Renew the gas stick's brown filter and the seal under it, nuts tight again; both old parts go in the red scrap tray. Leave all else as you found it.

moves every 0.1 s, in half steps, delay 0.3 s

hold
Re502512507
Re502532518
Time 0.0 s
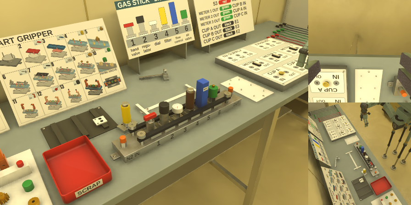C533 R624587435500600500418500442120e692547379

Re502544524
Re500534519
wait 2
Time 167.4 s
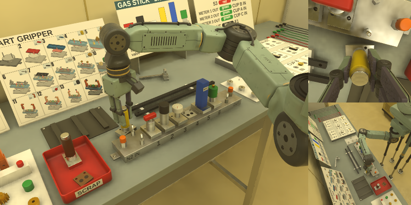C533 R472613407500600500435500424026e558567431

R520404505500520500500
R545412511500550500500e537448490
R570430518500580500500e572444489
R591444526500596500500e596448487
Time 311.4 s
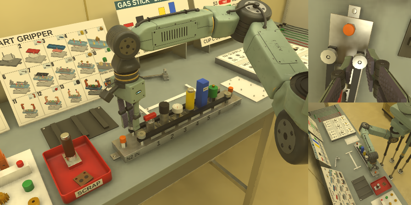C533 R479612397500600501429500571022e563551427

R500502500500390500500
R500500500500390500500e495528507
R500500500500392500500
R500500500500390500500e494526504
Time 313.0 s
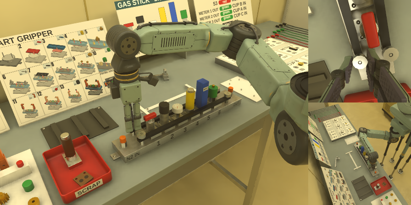C533 R478612397500600500523500403023e561565431

R498498499500608500500
R498498499500610500500e506464489
R498498499499610502500e504482495
R498498499501606503500e500500500
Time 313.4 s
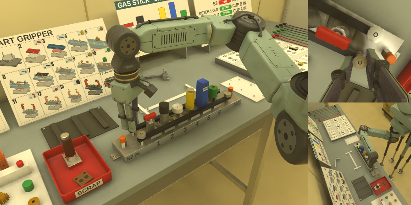C533 R478612397500600500443500418022e562558429

R500500500500480500500e498500499
hold
hold
R498500499500496500500
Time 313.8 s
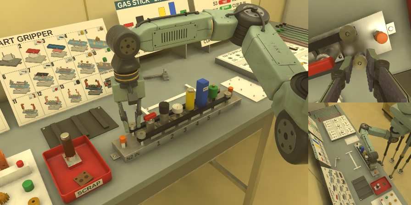C533 R478612396500600500401500484022e563554428

hold
R498500499500498500510
R500500500500498500506
R500500500
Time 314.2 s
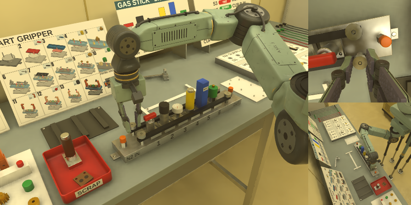C533 R479612396501600500408500460022e563553428

hold
R500496500
R500474500
R501448498
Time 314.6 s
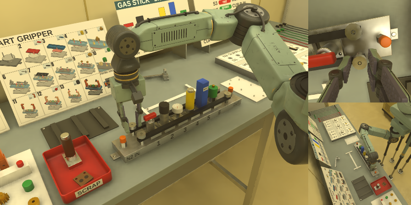C533 R478612396500600500409500459028e563554428

R512428491e511464487
R527418478500500500540e521456484
R551422452500500500540e525482496
R573438432500500500540e529498502
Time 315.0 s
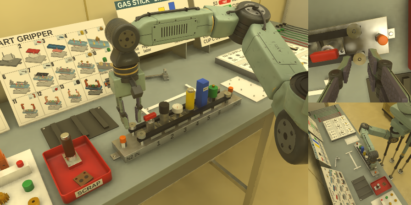C533 R478606396500600500409500459028e563551427

R581444427500500500540
R580448429501500498540
R565458442499500497540
R544472460499500497540
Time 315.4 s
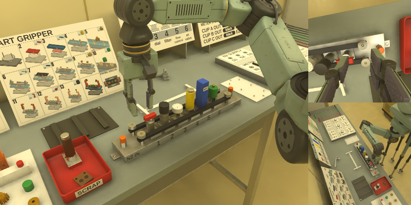C533 R487591388500600500409500459037e569546426

R522488480499500497533
R507496492
hold
hold
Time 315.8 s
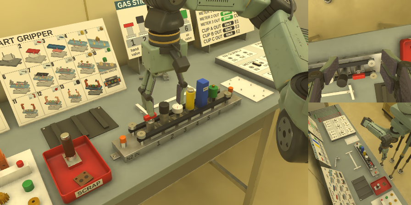C533 R503580374499600501409500459076e575541424

hold
hold
hold
hold
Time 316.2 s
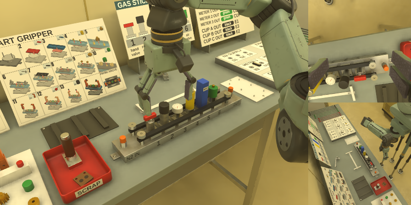C533 R504580373500600500409500459100e575541423

hold
hold
hold
hold
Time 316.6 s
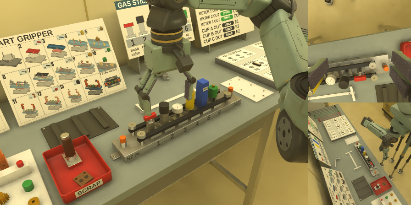C533 R504580373500600500409500459100e575541423

hold
hold
hold
hold
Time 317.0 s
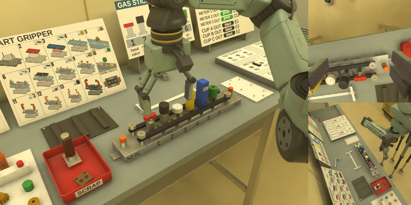C533 R504580373500600500409500459100e575541423

done
